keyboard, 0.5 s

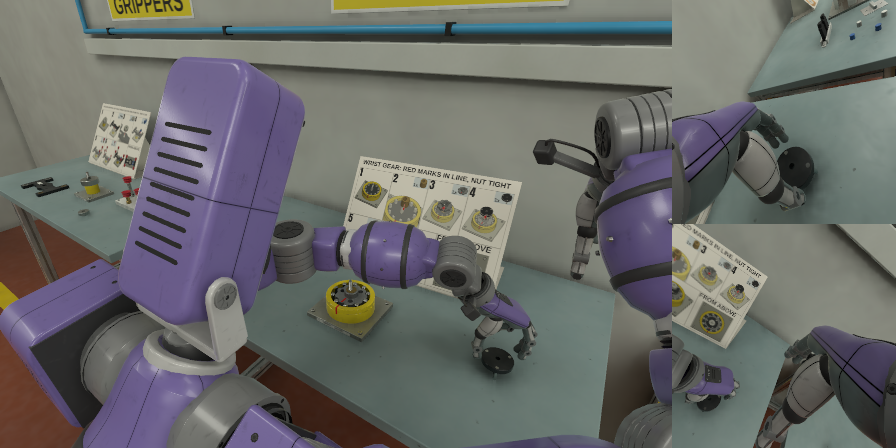R 344 293 460, 0 100 0, 59 0 81, 96, tips 15 -12 123, 21 106 124, 4 106 125, -13 107 122. L 297 555 524, 0 100 0, -100 0 -5, 65, tips 15 -6 124, 24 -86 125, 6 -87 125, -10 -41 66. Base. Camera 1463, -1 47 88, 100 2 0

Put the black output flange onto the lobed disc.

L> f15 x14 thumb 0 -6 0 index 0 7 0 middle 1 7 0
